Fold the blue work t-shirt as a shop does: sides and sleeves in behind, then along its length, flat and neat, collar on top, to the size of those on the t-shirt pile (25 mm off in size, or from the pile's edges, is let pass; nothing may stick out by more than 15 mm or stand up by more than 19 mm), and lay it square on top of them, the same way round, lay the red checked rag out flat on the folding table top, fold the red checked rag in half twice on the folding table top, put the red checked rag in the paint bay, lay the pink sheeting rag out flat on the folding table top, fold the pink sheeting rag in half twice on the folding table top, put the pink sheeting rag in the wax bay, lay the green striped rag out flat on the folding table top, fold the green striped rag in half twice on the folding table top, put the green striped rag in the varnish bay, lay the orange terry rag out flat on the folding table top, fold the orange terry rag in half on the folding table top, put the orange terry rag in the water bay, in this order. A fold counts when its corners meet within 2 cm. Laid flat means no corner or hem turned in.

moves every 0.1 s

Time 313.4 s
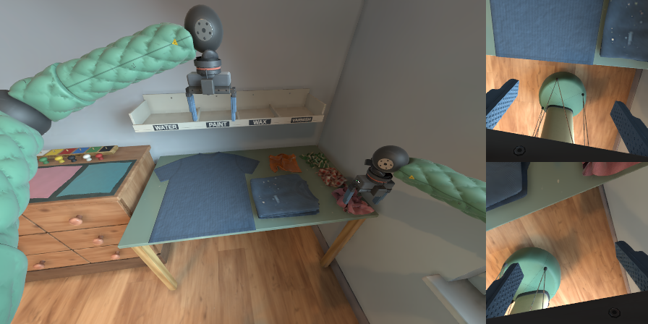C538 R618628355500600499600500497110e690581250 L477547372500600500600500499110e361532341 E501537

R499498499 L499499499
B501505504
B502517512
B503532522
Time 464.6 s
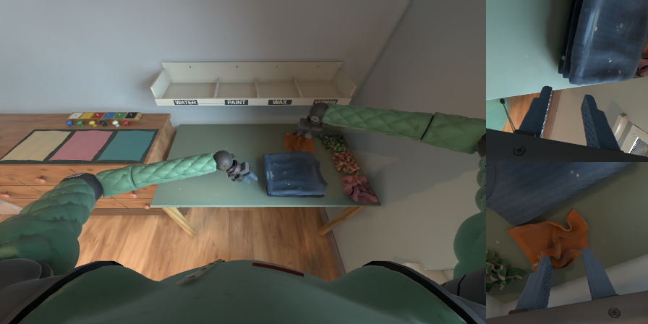C553 R586657424500594535402494517036e666566315 L513675360564577500577436500036e360620316 E500552

hold
R501498499500501500500
R506499498499504501500
R513500497499507501500
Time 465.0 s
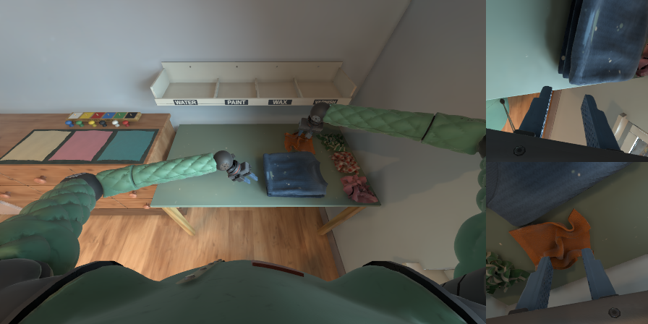C553 R588657423501594534403493521036e667566315 L513675359564577500577436500036e360620316 E500552

R523501496498511502500
R529503496498515503500
R532504496498516503500
R530505496497516503500
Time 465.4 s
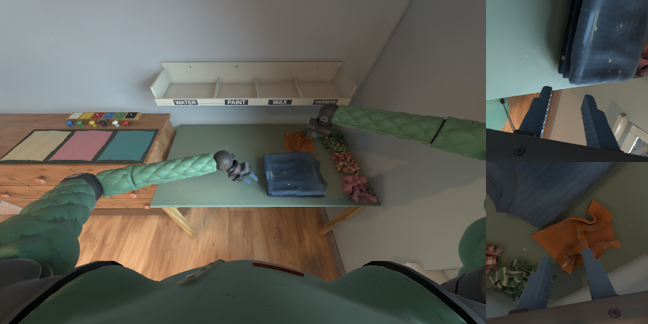C553 R600659422504595531410490542036e670566310 L513675360564577500577436500036e360620316 E500552

R530505496497517503500e501502498
R529506497498516502503e501501498
R527506498498516502500
R525508498497516503500
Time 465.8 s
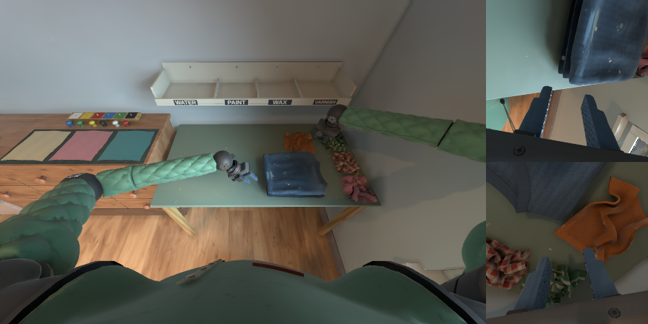C553 R613663422506596525424488564039e672566306 L513675360564577500577436500036e360620316 E500552

R524508497497516503496
R524509496498516502500
R523508497498517502500
R522507498498516502500
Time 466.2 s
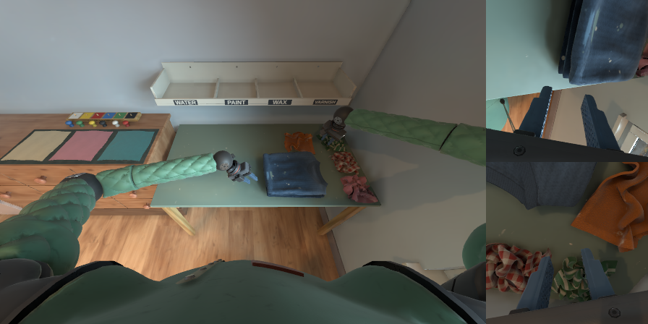C553 R623667421508598520443488581035e673568304 L513675360564577500577436500036e360620316 E500552

R520508499498516502500
R519510498498516501500
R519512499498516500500e493506508
R519514499498517500503e492508509
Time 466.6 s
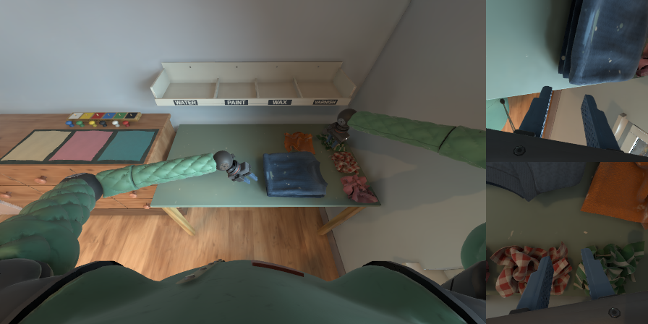C553 R632673421511598514465490593035e673570304 L513675360564577500577436500036e360620316 E500552

R519515499499517501500e492509509
R518516499499516501500
R517517498498516500497
R515516498498516500500
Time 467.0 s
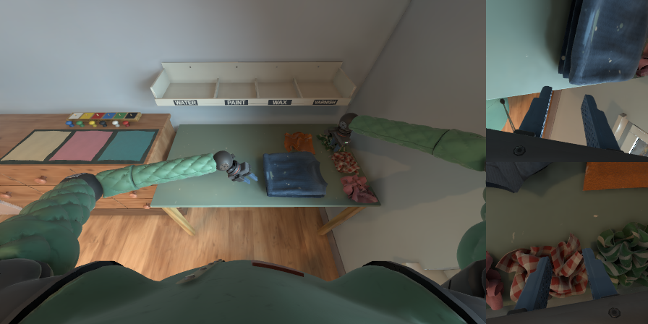C553 R640681421512599509489493599035e671573306 L513676360564577500577436500036e360620316 E500552

R511512500499513500500
R507509500499509500500
R503504499500505500500
hold
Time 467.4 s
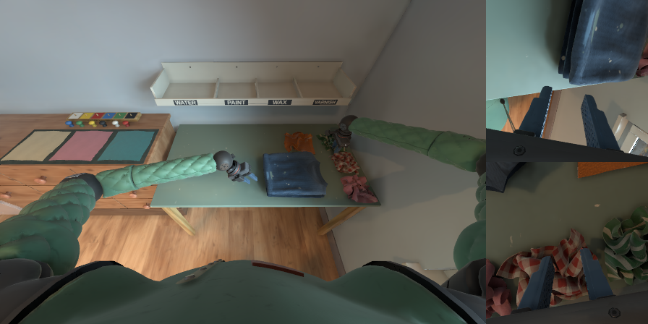C553 R643685421513599506501493600033e669576307 L513676359564577500577436500036e360620315 E500552

hold
hold
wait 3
R498497499
hold
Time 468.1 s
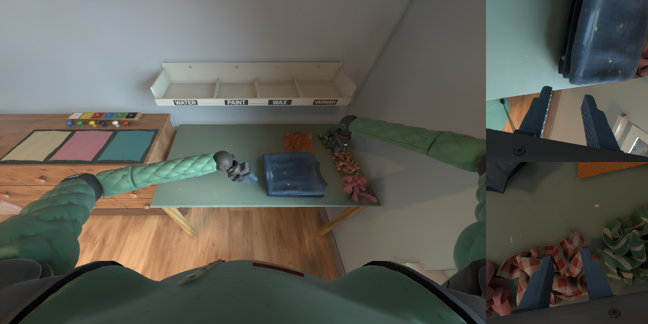C553 R643685421513599507501493600033e669576307 L513676360564577500577436500036e360620316 E500552

hold
hold
R501505501499500501500
R504513504498500503505
R506522506498500505500 L499499499
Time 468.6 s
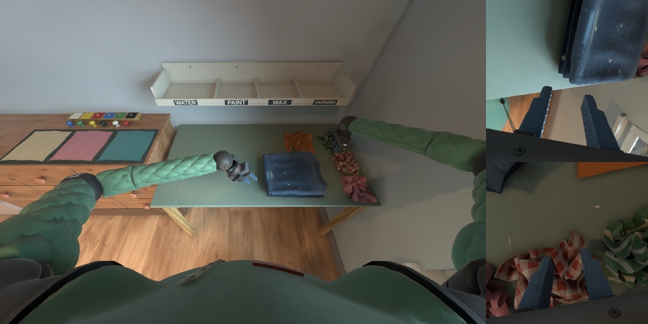C553 R644688423511599505501495600033e668578308 L513676360564577500577436500036e360620316 E500552

R507526506497500505503
R506526505497500505500
R503523502497500505500e479519519
R503518500498500504500
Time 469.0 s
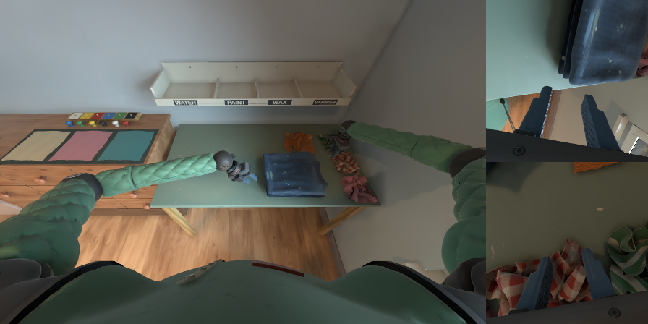C553 R647700425502600500501500600036e662585313 L513676359564577500577436500036e359620315 E500552

R502514499
R501513498
R499512498
R499509499
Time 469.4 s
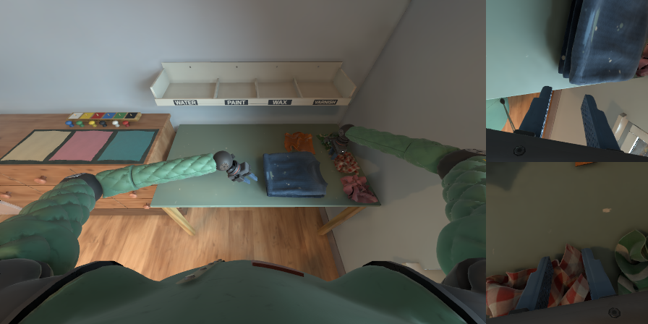C553 R647707425501600499501501600036e659589314 L513675359564577500577436500036e359620315 E500552

R500507499
R500504499
R499501499
R499500499
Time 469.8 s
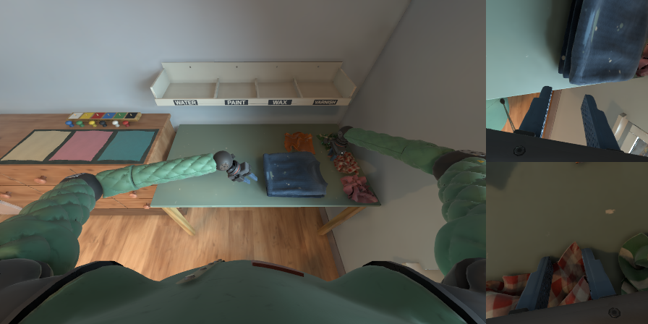C553 R648709425501600499501501600036e658590315 L513675359564577500577436500036e360620315 E500552

hold
hold
R499500499500500500490
R499500499500500500490
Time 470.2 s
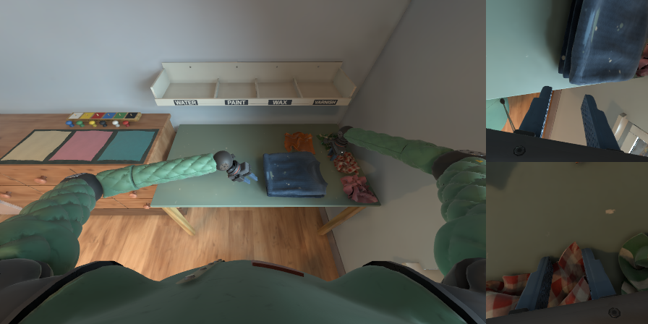C553 R648709425501600499501501600036e658591315 L513676360564577500577436500036e360620316 E500552

R499500499501500500490
hold
R499500499501500500503
hold
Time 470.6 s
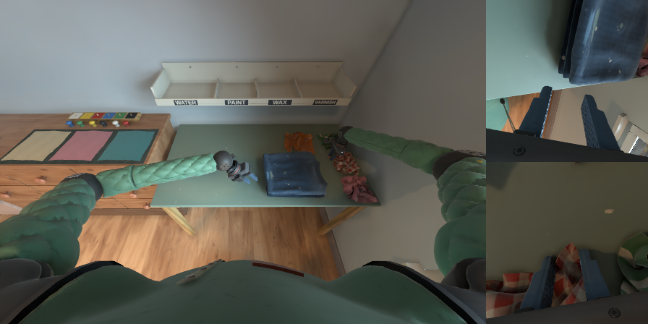C553 R648709425501600499501501600029e658591315 L513676360564577500577436500036e360620316 E500552

hold
R498500498500499500490
R498500498500499500490
R499500499500500500490
R499500499
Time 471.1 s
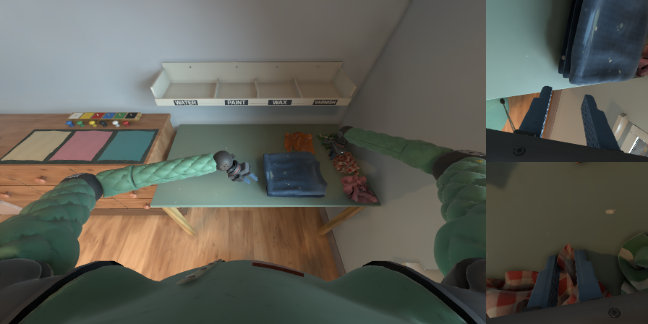C553 R648709425501600499501501600019e658591315 L513675360564577500577436500036e360620316 E500552

R498500499501500500493
hold
hold
hold
R498500499500500500495
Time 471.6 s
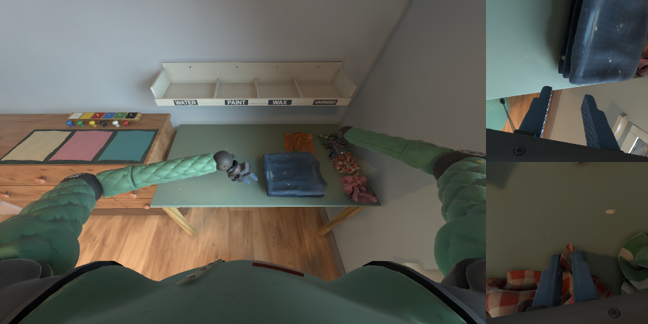C553 R648709425501600499501501600013e658591315 L513676360564577500577436500036e360620316 E500552

hold
hold
R499499499
hold
R499499499501500500495
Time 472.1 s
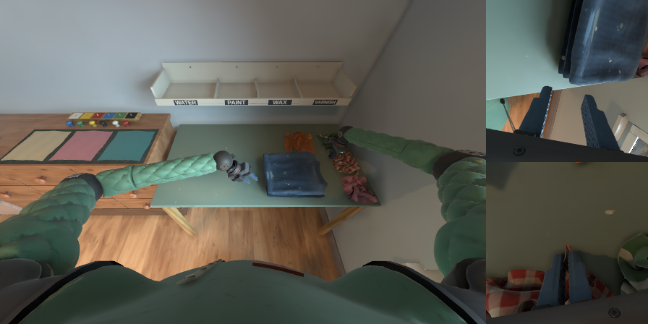C553 R648709425501600499501501600007e658591315 L513676360564577500577436500036e360620316 E500552

hold
R498499499500500500500
hold
hold
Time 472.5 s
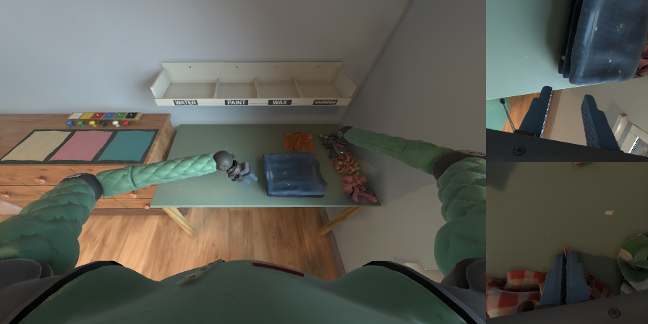C553 R648709425501600499501501600003e658591315 L513676360564577500577436500036e360620316 E500552

R499499498
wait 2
R499491499500500498500
R500482498500500495500
R502470498500500492500e502484506
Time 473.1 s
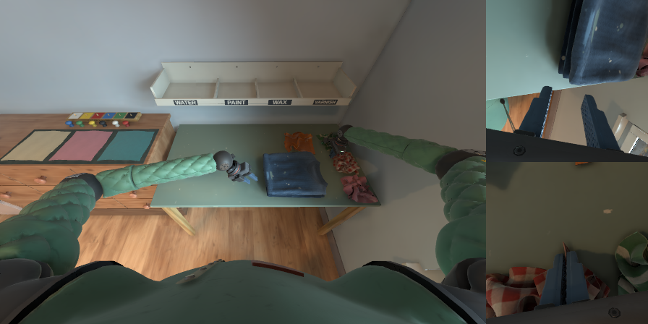C553 R648706425504600499501500600003e660588314 L513676359564577500577436500036e360620315 E500552

R503462497500500490500
R503458499500500489500
R503459499500500489500
R502460500499500490500
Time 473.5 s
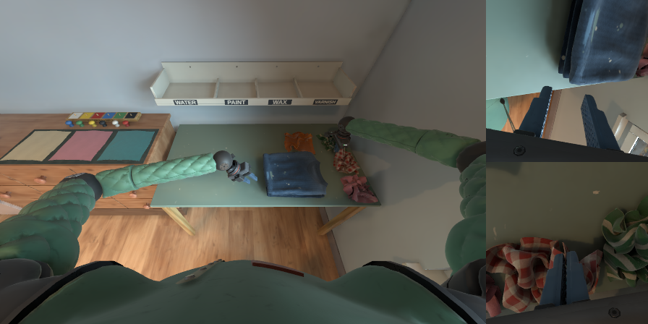C553 R649690424520598500501500600003e664578313 L513675359564577500577436500036e359620316 E500552

R502459500499500490500e498484508
R501460499500500490500e498483509
R500460499500500490500
R498459499499500491500
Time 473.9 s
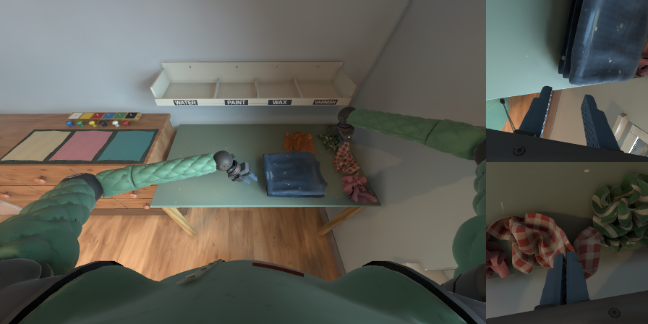C553 R650673425534594500500500600003e667569313 L513675359564577500577436500036e360620315 E500552

R498458499499501491500
R499459499499501490500
R499460499499500491500
R499460499499500491500e495485509
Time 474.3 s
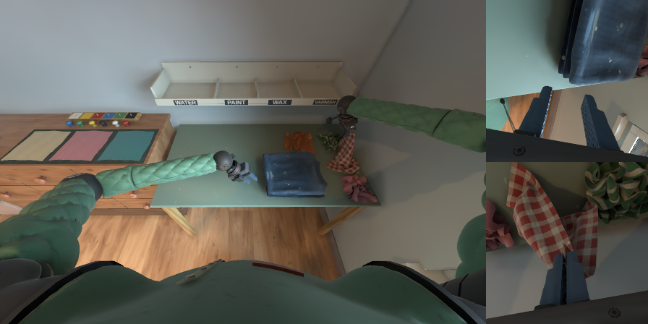C553 R650656425546589498501501600003e668563313 L513675359564577500577436500036e360620315 E500552

R499460498499500490500
R498458498499500490500
R497459498500500491500
R496460499500500493500
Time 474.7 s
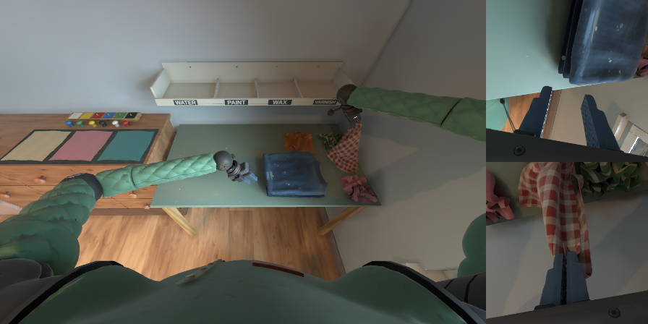C553 R649639424558581498501501600003e668556314 L513675359564577500577436500036e360620315 E500552

R495461499500500495500e495488508
R495461499501500496500e495487508
R494460499501500495500e495488507
R494460498501500495500e495488507
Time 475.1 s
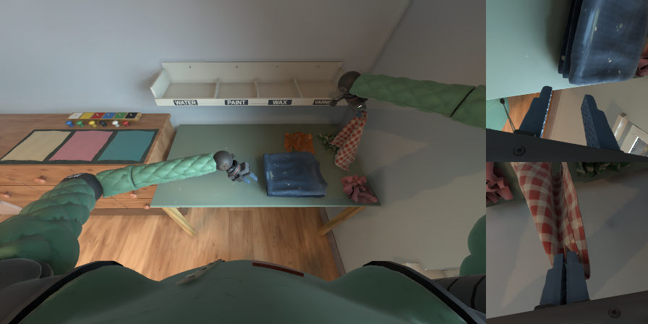C553 R648623424564577499501500600003e669550313 L513676359564577500577436500036e360620315 E500552

R494460498501500496500
R494459498501500496500
R492460498501500496500
R491459498501500495500
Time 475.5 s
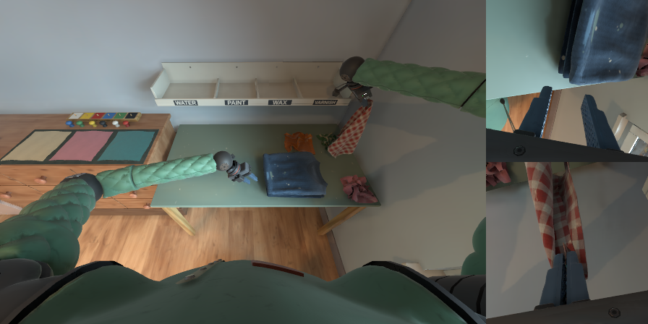C553 R645606424568573501501499600003e669544313 L513676359564577500577436500036e360620315 E500552

R489458497501500495500e492486510
R490460496501500496500e492485510
R491460497500500496500
R493468498500500496500
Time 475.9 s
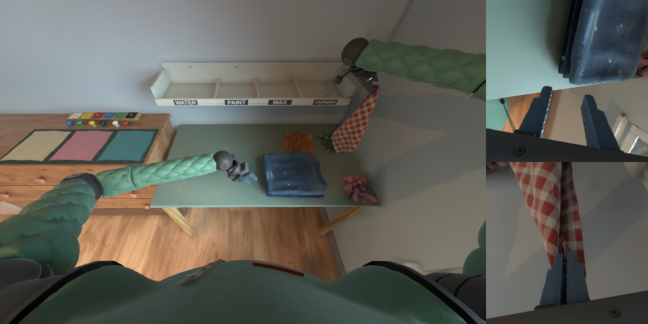C553 R642589423573568502500498600003e669537314 L513675359564577500577436500036e360620315 E500552

R495477499
R497488499
R499495499501500499500
hold
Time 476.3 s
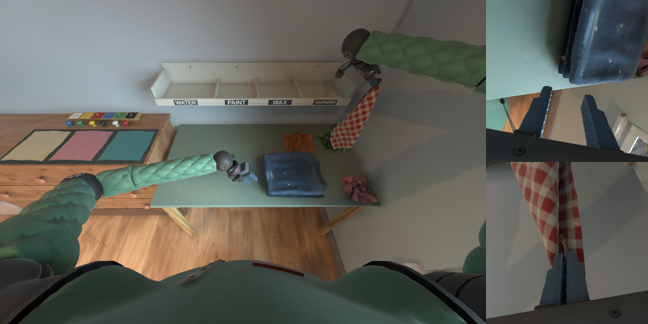C553 R641583423575567502500497600003e668536314 L513676359564577500577436500036e360620315 E500552

R499498498
hold
hold
hold
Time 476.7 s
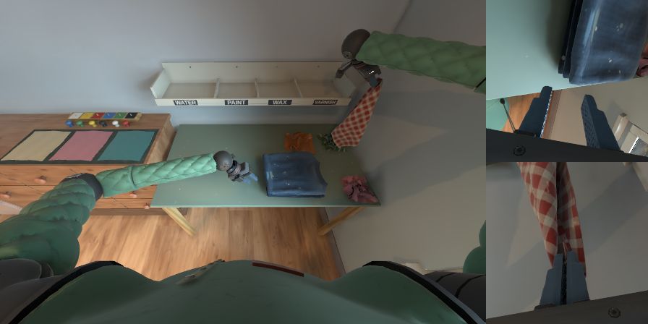C553 R640583423575566502500497600003e668536314 L513676359564577500577436500036e360620315 E500552

R498498498
hold
hold
hold
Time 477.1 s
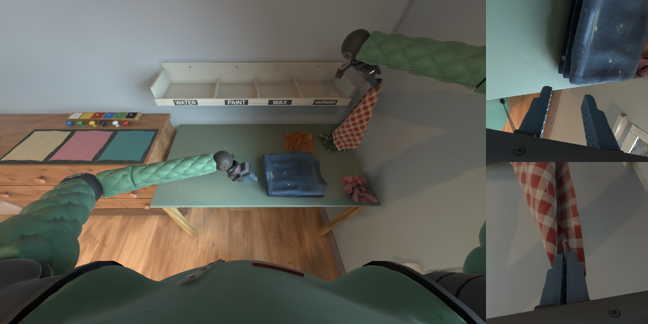C553 R640583423575566502500497600003e668536314 L513676359564577500577436500036e360620315 E500552

hold
hold
hold
hold
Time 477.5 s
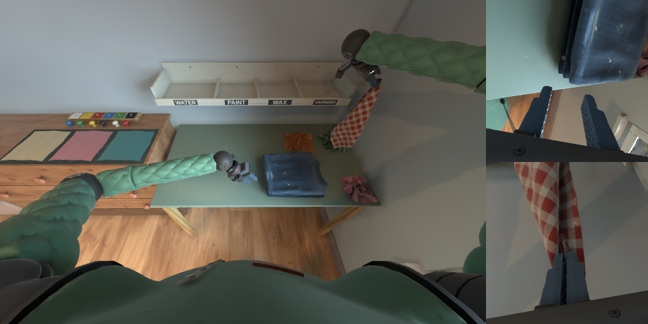C553 R640583423575566502500497600003e668536314 L513676359564577500577436500036e360620315 E500552

hold
hold
hold
hold
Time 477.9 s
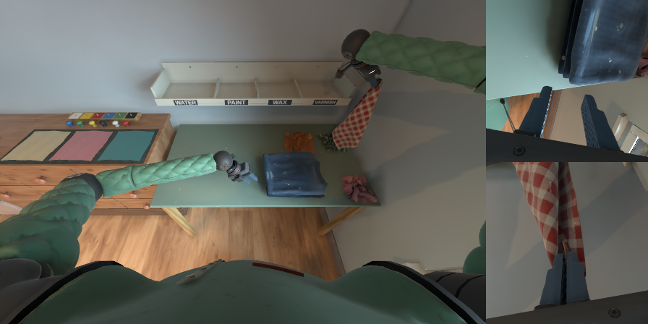C553 R640583423575566502500497600003e668536314 L513676359564577500577436500036e360620315 E500552

hold
hold
hold
hold
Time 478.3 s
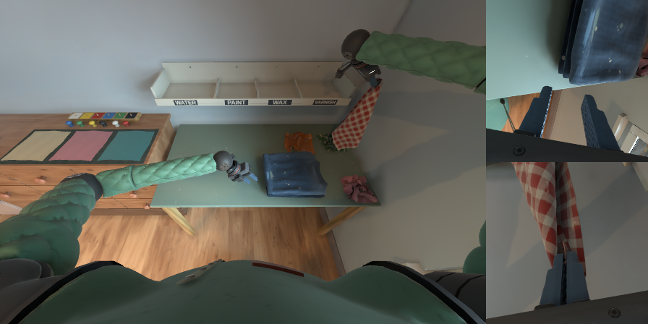C553 R640583423575566502500497600003e668536314 L513676359564577500577436500036e360620315 E500552

hold
hold
hold
hold
